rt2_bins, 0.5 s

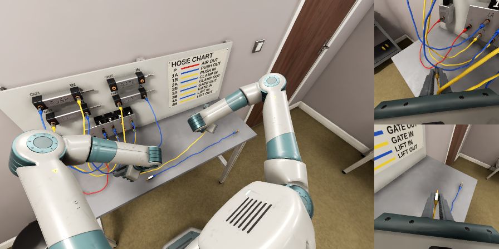R 584 -376 111, 30 -64 -71, -90 -43 1, 14. L 560 176 90, 42 56 -71, 79 -61 -2, 15. Base. Camera 111 124 868, 54 -38 -75, -51 -85 6

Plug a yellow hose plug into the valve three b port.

0 127 128 129 128 128 128 254 128 128 128 128 128 128 239 128 128 128
